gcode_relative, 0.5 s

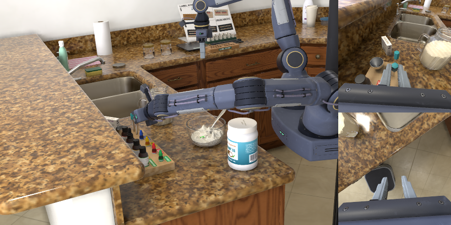R 415 -368 239, 0 0 -100, -17 -99 0, 32. L 718 -3 105, 43 -77 -47, -87 -49 0, 14. Base. Camera 650 1558 732, -3 -93 -37, -100 6 -7

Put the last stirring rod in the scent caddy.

T2 G91 G1 X5.6 Y-9.7 Z-1.1 A6.0 B3.3 C0.1 S0.3
